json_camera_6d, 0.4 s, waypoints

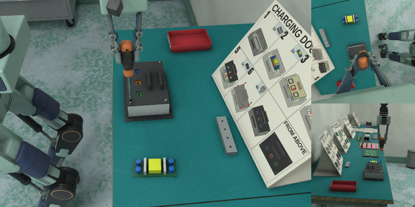R -69 -123 723, -1 68 74, -98 13 -13, 31. Base. Camera 687, 0 -68 -74
{"arm": {"position": [-0.069, -0.123, 0.723], "rotation": [0.178, 0.725, -0.665, -0.984, 0.127, -0.126], "gripper": 0.031}, "base": [0.000, 0.000, 0.000]}

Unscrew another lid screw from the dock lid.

{"arm": {"position": [-0.066, -0.122, 0.724], "rotation": [0.909, 0.307, -0.283, -0.418, 0.662, -0.622], "gripper": 0.000}, "base": [0.000, 0.000, 0.000]}
